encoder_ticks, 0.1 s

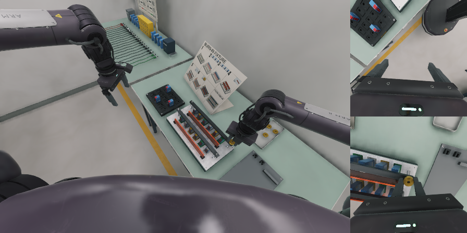R joints 71 65 -89 118 -79 -14 174, 373 -263 115, -1 0 -100, -54 -84 0, 27. L joints 127 45 -132 97 -72 23 37, 508 284 273, 0 -1 -100, -99 16 0, 110. Torso joints 852. Base. Camera 125 5 699, 54 4 -84, 7 -100 0
2857,2791,1031,3388,1151,1886,4026,27,3488,2556,541,3152,1231,2314,2474,110,852,0,0,2048

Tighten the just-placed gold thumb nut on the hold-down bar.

2857,2791,1032,3389,1149,1887,4027,42,3489,2557,542,3153,1230,2314,2474,110,852,0,0,2048
